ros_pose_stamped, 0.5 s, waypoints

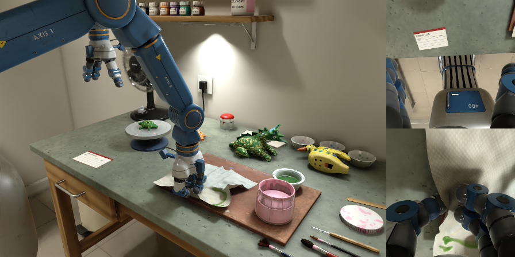R 508 -292 34, 3 0 -100, 100 7 3, 7, tips 0 -15 113, 15 15 115, -15 15 115. L 514 50 298, 0 0 -100, 0 -100 0, 115, tips 0 72 116, 15 -71 117, -15 -71 117. Camera -23 -741 491, 72 59 -37, 63 -78 -1
right_pose: {position: {x: 0.5078, y: -0.2919, z: 0.0340}, orientation: {x: 0.682, y: 0.731, z: 0.010, w: 0.009}}
right_gripper: {position: 0.0072}
right_thumb: {thumb_x: 0.0000, thumb_y: -0.0151, thumb_z: 0.1130}
right_index: {index_x: 0.0152, index_y: 0.0147, index_z: 0.1149}
right_middle: {middle_x: -0.0151, middle_y: 0.0149, middle_z: 0.1150}
left_pose: {position: {x: 0.5140, y: 0.0502, z: 0.2979}, orientation: {x: -1.000, y: 0.000, z: 0.000, w: 0.000}}
left_gripper: {position: 0.1146}
left_thumb: {thumb_x: 0.0000, thumb_y: 0.0720, thumb_z: 0.1156}
left_index: {index_x: 0.0152, index_y: -0.0707, index_z: 0.1173}
left_middle: {middle_x: -0.0152, middle_y: -0.0707, middle_z: 0.1173}

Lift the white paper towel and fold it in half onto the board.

right_pose: {position: {x: 0.5086, y: -0.2914, z: 0.0342}, orientation: {x: 0.681, y: 0.732, z: 0.014, w: 0.013}}
right_gripper: {position: 0.0083}
right_thumb: {thumb_x: 0.0000, thumb_y: -0.0154, thumb_z: 0.1158}
right_index: {index_x: 0.0152, index_y: 0.0136, index_z: 0.1171}
right_middle: {middle_x: -0.0151, middle_y: 0.0138, middle_z: 0.1173}
left_pose: {position: {x: 0.5142, y: 0.0503, z: 0.2978}, orientation: {x: -1.000, y: 0.000, z: 0.000, w: 0.000}}
